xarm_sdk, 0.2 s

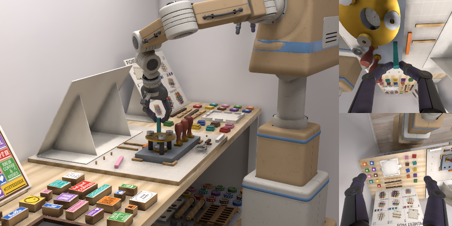R 287 -195 401, 0 0 -100, 0 100 0, 126, tips 0 -74 146, 0 74 147. L 343 348 124, 9 -41 -91, 98 20 1, 8, tips 0 14 147, 0 -11 146. Base. Camera -598 1701 540, 54 -81 -23, -83 -56 1
right.set_servo_cartesian([286.7, -194.7, 401.1, -180.0, -0.1, 179.9])
right.set_gripper_position(850)
right.move_thumb(0.0, -74.4, 146.1)
right.move_index(0.0, 73.6, 146.7)
left.set_servo_cartesian([343.0, 347.9, 124.1, 179.7, 24.6, 101.5])
left.set_gripper_position(55)
left.move_thumb(0.0, 14.1, 146.5)
left.move_index(0.0, -10.7, 146.3)
base.move(0.0, 0.0, 0.0)

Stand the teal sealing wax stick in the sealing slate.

right.set_servo_cartesian([286.6, -194.6, 401.0, -180.0, -0.1, 179.9])
left.set_servo_cartesian([343.3, 348.3, 119.5, 179.6, 24.6, 101.5])
left.set_gripper_position(0)
left.move_thumb(0.0, 10.5, 145.3)
left.move_index(0.0, -5.3, 144.2)
base.move(0.0, -0.2, 0.0)
